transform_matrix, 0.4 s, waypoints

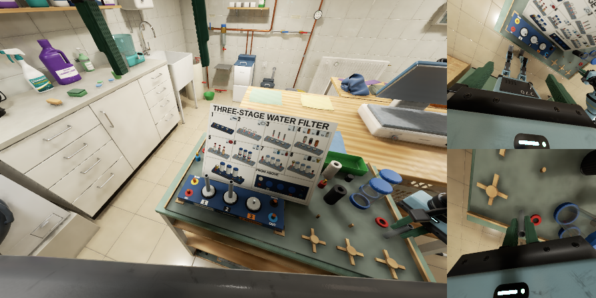R 316 -500 927, 0 0 -100, 92 40 0, 14. L 380 103 1335, -4 -8 -100, 12 -99 7, 110. Base. Head 3 45. Camera 151 4 1394, 71 4 -71, 5 -100 0
right matrix: -0.398 0.917 0.000 0.316 0.917 0.398 -0.003 -0.500 -0.003 -0.002 -1.000 0.927; gripper: 0.014
left matrix: 0.992 0.117 -0.045 0.380 0.113 -0.990 -0.080 0.103 -0.054 0.074 -0.996 1.335; gripper: 0.110
base: 0.000 0.000 0.000
head: 0.052 0.784

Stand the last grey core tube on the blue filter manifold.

right matrix: -0.399 0.917 0.001 0.317 0.917 0.399 -0.002 -0.496 -0.002 0.000 -1.000 0.959; gripper: 0.009
base: 0.000 0.000 -0.001
